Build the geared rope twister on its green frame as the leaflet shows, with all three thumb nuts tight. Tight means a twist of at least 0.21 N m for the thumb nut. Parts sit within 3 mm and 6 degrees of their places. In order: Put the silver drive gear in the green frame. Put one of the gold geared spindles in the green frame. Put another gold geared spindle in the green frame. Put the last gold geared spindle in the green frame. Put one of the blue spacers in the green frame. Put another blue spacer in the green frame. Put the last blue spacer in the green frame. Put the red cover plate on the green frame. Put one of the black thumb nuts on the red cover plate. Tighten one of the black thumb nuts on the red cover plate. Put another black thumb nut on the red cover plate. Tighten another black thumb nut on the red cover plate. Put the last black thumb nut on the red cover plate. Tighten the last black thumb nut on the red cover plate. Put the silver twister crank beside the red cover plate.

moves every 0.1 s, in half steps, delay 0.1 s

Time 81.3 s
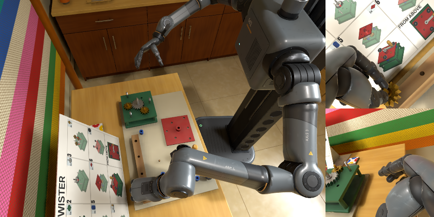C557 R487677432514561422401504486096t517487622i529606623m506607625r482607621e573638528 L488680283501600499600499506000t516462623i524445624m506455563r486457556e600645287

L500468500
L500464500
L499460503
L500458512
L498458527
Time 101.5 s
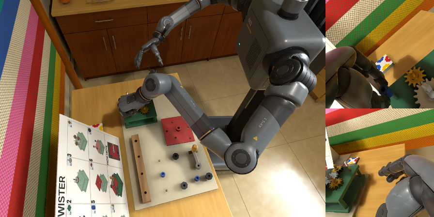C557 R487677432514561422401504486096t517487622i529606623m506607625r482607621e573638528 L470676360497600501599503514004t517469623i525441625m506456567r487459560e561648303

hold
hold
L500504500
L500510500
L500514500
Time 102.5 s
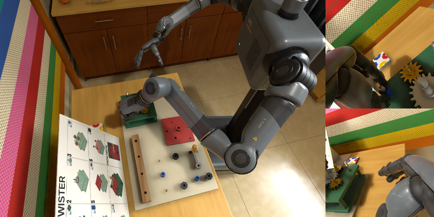C557 R487677432514561422401504486096t517487622i529606623m506607625r482607621e573638528 L469682360497600501599502514004t517469623i525441625m506456567r487459560e562650303

L502514499
L502512499
hold
hold
hold
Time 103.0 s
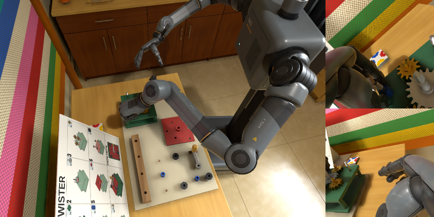C557 R487677432514561422401504486096t517487622i529606623m506607625r482607621e573638528 L470685360497600501599502514006t516470623i525439626m506456567r487459560e563651304

Lt501497500i500503499
Lt500501500i500501500
Li500499500
L500500500t500502500i500498500
Lt500502500i500498500
Lt500503500i500497500
Lt500506500i500493500m500500503r500501503
Lt500504500m500500506r500501505
Li500496499m500500506r500501505
Lm500500505r500500504
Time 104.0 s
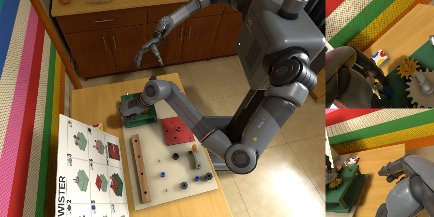C557 R487677432514561422401504486096t517487622i529606623m506607625r482607621e573638528 L470685360497600501599502514015t516476623i525432625m506456572r487460564e563651304

hold
hold
Lm500500501r500500501
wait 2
L500482500e495488496
L499462498
L502450496
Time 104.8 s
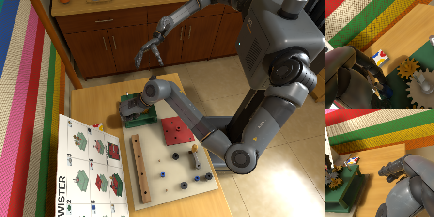C557 R487677432514561422401504486096t517487622i529606623m506607625r482607621e573638528 L469682360497600501599503514015t516476623i525432625m506457575r487460567e562649303

L505446492t500502500i500498500
L511446484
L516450473
L523460462
L529472452500502500500t501500500
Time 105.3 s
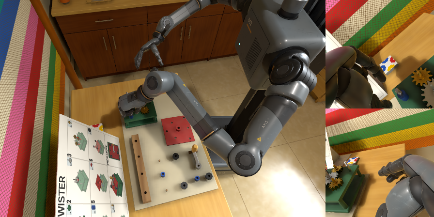C557 R487677432514561422401504486096t517487622i529606623m506607625r482607621e574638528 L472668355497600501599503514018t516478623i526430625m506457575r487460567e564644298

L535486446499506498500
L537496442499510498500e558472457
L536502440499512498500
L536506437499512498500
L536508437500512496500
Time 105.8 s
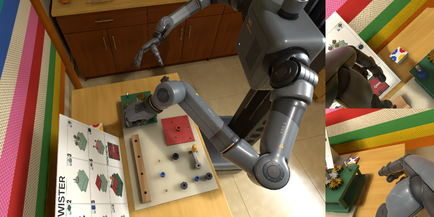C557 R487677432514561422401504486096t517487622i529606623m506607625r482607621e573638528 L481666340498600501600502506018t517478623i526430625m506457575r487460567e580637287

L536508437500512496500
L536508437499512498500
L538510439499512498500
L537510442498512497500
L537512442498510497500
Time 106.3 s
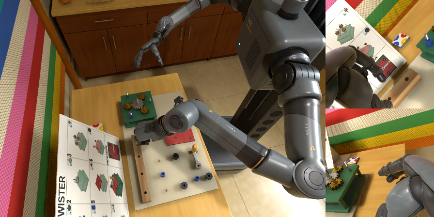C557 R487677432514561422401504486096t517487622i529606623m506607625r482607621e573638528 L491669323500600500600500495018t517478623i526430625m506457575r487460567e598628281

L535520443499508498500
L535526446499508498500
L532534449
L530542453
L525550461
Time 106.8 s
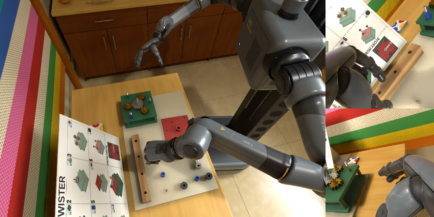C557 R487677432514561422401504486096t517487622i529606623m506607625r482607621e574638528 L500675308501600499599499488018t517478623i526430625m506457575r487460567e611627281

L520552468
L512548478
L508544486
L503538493
L502530499
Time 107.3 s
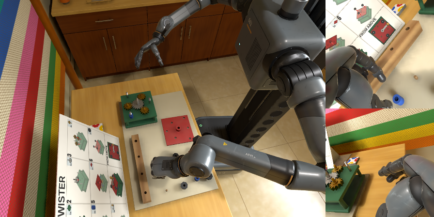C557 R487677432514561422401504486096t517487622i529606623m506607625r482607621e573638528 L504688301502600499599498488018t517478623i526430625m506457575r487460567e615632283

L500516500
hold
hold
L500504500
L500510500
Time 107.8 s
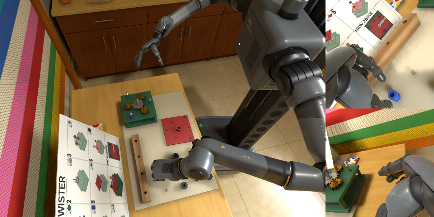C557 R487677432514561422401504486096t517487622i529606623m506607625r482607621e573638528 L504692301502600499599498488018t517478623i526430625m506457575r487460567e615633283

L500516500
L500520500
L500522500
L501522502
L501520502
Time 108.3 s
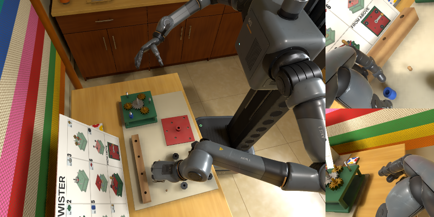C557 R487677432514561422401504486096t517487622i529606623m506607625r482607621e573638528 L504697301502600499599498488018t517478623i526430625m506457575r487460567e615635284

L500516500
L500512500
L500508500
hold
hold
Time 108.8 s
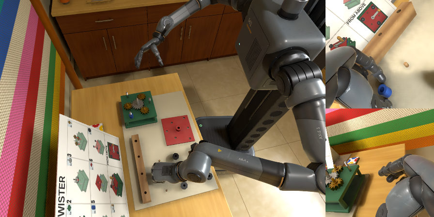C557 R487677432514561422401504486096t517487622i529606623m506607625r482607621e573638528 L504700301501600499599498488018t517478623i526430625m506457575r487460567e615637284

hold
Lt500495500i500504500
hold
Li500504500
Lt500496500i500504500
Li500504500
Lt500497500i500504500
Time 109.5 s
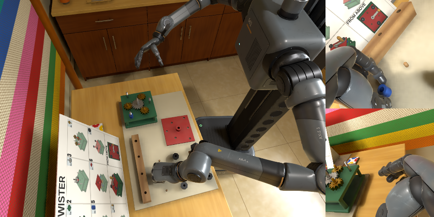C557 R487677432514561422401504486096t517487622i529606623m506607625r482607621e573638528 L504700302501600499599498488010t517472623i525435625m506457575r487460567e615637284

Lt500496500i500504500
Li500504500
Lt500496500i500504500
Lt500498499i500503499
Lt501494498i500506498m500500498r500500498
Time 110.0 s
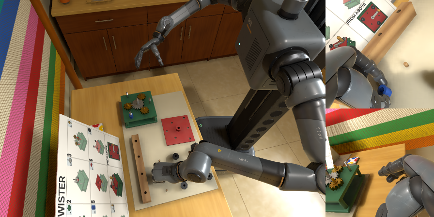C557 R487677432514561422401504486096t517487622i529606623m506607625r482607621e573638528 L504700302501600499599498488005t517469624i525439625m506457575r487460567e615637284

Lt501489497i499510496m500500497r500500497
hold
Lt502489497i499511496m500500497r500500497
Lm500500497r500500497
Lm500500497
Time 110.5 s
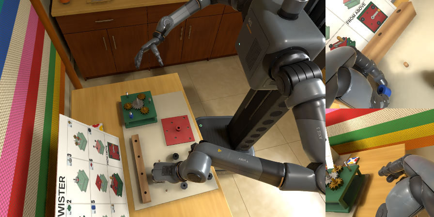C557 R487677432514561422401504486096t517487622i529606623m506607625r482607621e573638528 L504700302501600499599498488002t515467623i525440624m506456571r487460563e615637284

Lm500500497r500500497
L500498500
L500494500m500500497r500499497
L500490500
L500484500t504490497m500500497r500499498
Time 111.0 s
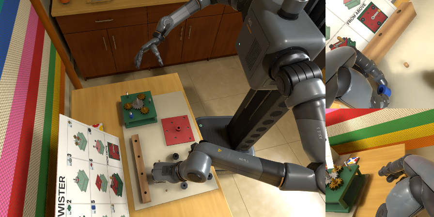C557 R487677432514561422401504486096t517487622i529606623m506607625r482607621e573638528 L504699302501600499599498488002t515467623i525440624m506456567r487459559e615637284

L500478500
L500472500
L499466503m500499499r500499499
L495460508e496476493
L492452517
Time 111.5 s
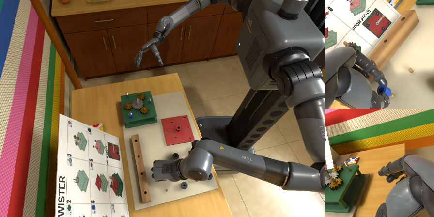C557 R487677432514561422401504486096t517487622i529606623m506607625r482607621e573638528 L504692302501600499599499488003t516467623i525440624m506456564r487458557e615632283

L488444526
L483440534
L479440541
L476440548
L473446555
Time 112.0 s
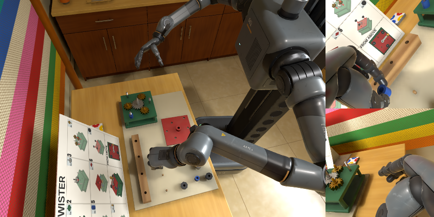C557 R487677432514561422401504486096t517487622i529606623m506607625r482607621e573638528 L500677311501600499599499488003t516467623i525440624m506455564r486457557e608627281

L470454558
L469462564500498500500
L467472568501496502500
L463482570503494501500
L462490571500494500500
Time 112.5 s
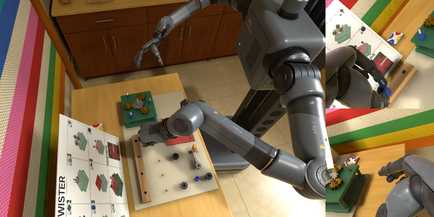C557 R487677432514561422401504486096t517487622i529606623m506607625r482607621e573638528 L491666328501600499600499491003t516467623i525440624m506455564r486457557e592629282

L461492574500494500500
L462494575501494502500
L464494579501496502500
L463494577500496500500
L462496575500494500500
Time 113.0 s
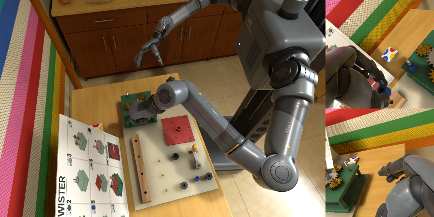C557 R487677432514561422401504486096t517487622i529606623m506607625r482607621e573638528 L481664348502600499600498496003t516467623i525440624m506455564r486457557e571638292

L460498576501494502500
L460498576501494502500
L462498575498494501500
L464500574498494501500
L467506572501494502500
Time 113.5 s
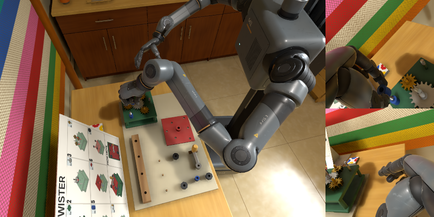C557 R487677432514561422401504486096t517487622i529606623m506607625r482607621e573638528 L471664369502600499600498502003t516467623i525440624m506455564r486457557e552642307

L468512567501494502500
L471520556500496500500
L478526544e477502535
L486530530
L492530517
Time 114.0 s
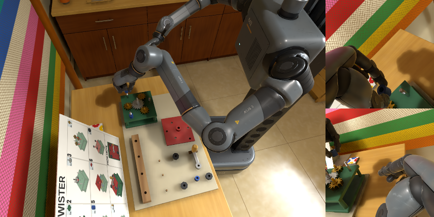C557 R487677432514561422401504486096t517487622i529606623m506607625r482607621e574638528 L464669384502600499600498505003t516467623i525440624m506455564r486457557e544643319

L497526507501500502500
hold
L500502500
hold
hold
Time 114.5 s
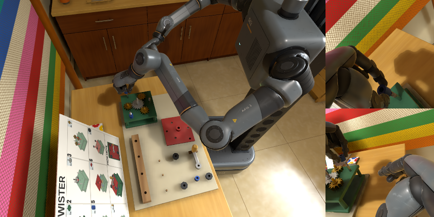C557 R487677432514561422401504486096t517487622i529606623m506607625r482607621e574638528 L463673386502600499600498505003t516467623i525440624m506455564r486457557e544645320

L502500503501500509500
L503502505502500515500
L504504502
L500504500t504489497
L500506500
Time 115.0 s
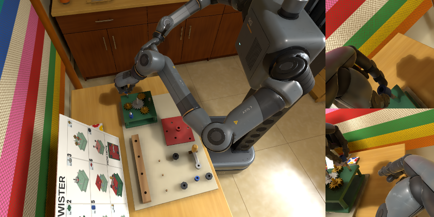C557 R487677432514561422401504486096t517487622i529606623m506607625r482607621e574638528 L463674386495600500600505505003t517467623i525440624m506455564r486457557e546646318

L500508500
L500508500
L500508500
L502510499
L502514499
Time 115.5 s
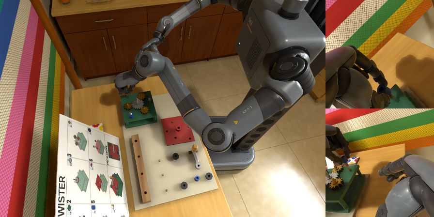C557 R487677432514561422401504486096t517487622i529606623m506607625r482607621e574638528 L463675387494600501600506505003t517467623i525440624m506455564r486457557e546647318

hold
hold
hold
L500506500
L500500500500500500500
L502500499500500504500
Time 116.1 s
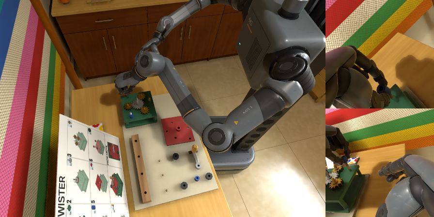C557 R487677432514561422401504486096t517487622i529606623m506607625r482607621e574638528 L463675387494600501600506505003t517467623i525440624m506455564r486457557e546647318

L504500500501500509500
L504500500
L502500499
hold
hold
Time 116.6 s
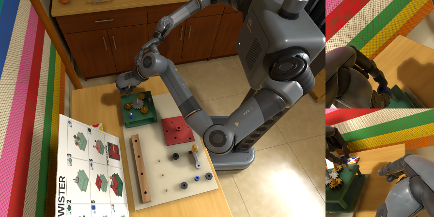C557 R487677432514561422401504486096t517487622i529606623m506607625r482607621e574638528 L463675387490600501599510505003t517467623i525440624m506455564r486457557e548648317

hold
L502500499
L502502499
L500504500
hold
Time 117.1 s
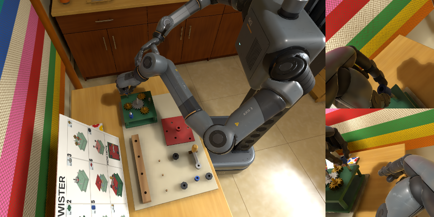C557 R487677432514561422401504486096t517487622i529606623m506607625r482607621e574638528 L463675386490600501599510505003t517467623i525440624m506455564r486457557e548648317

L500502500
L500504500
hold
hold
hold
L500504500498500497500
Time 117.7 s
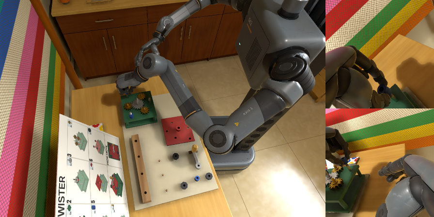C557 R487677432514561422401504486096t517487622i529606623m506607625r482607621e574638528 L463676387490600501599510505003t517467623i525440624m506455564r486457557e548648317

L498508501495500496500
L498510501
L501512502497500499500
L500516500
L500518500
